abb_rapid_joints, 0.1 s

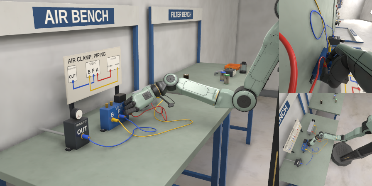R joints -59 15 90 42 -54 -110, 332 631 46, 48 66 -58, -79 62 6, 4, tips 23 39 128, 24 71 131, 8 54 76, -13 51 67. Torso joints 625. Base. Camera -975 743 500, 96 -13 -26, -14 -99 -2
MoveAbsJ [-59.1,14.8,90.2,41.9,-53.8,-109.8], vmax, fine, tool0;
g_MoveTo 4.5;
Set_thumb [23.0,38.7,128.3];
Set_index [24.2,70.5,131.1];
Set_middle [8.4,54.0,75.9];
Set_ring [-13.3,51.2,67.4];
Set_torso [625.0];
Set_base [0.0,0.0,0.0];

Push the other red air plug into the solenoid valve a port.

MoveAbsJ [-59.3,13.5,93.9,40.6,-55.6,-107.7], vmax, fine, tool0;
g_MoveTo 9.8;
Set_thumb [23.1,33.7,128.3];
Set_index [23.2,74.5,130.1];
Set_middle [8.4,54.0,75.8];
Set_ring [-13.3,51.0,67.2];
Set_base [-0.1,0.0,0.0];
